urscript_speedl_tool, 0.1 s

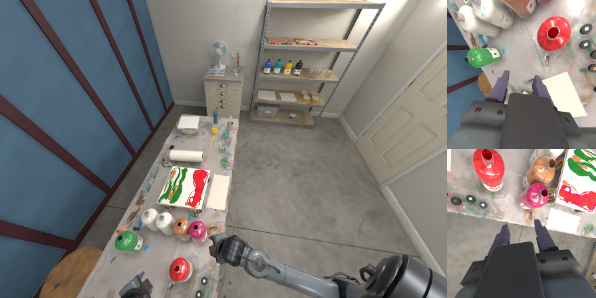R -44 793 127, -37 90 23, -25 -33 91, 54. L -312 793 -1, -18 93 33, 64 36 -68, 51. Base. Head -36 48. Camera 1078, 0 74 67, 100 0 0

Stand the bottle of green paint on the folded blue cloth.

speedl(in_tool([0.070, 0.067, 0.056, -0.13, -0.10, 0.39]), a=5) # right
rq_move(110) # right
speedl(in_tool([-0.023, -0.127, 0.052, 0.12, -0.10, -0.62]), a=5) # left
rq_move(103) # left
set_base([0.000, 0.000, 0.00])
set_head([0.00, 0.00])
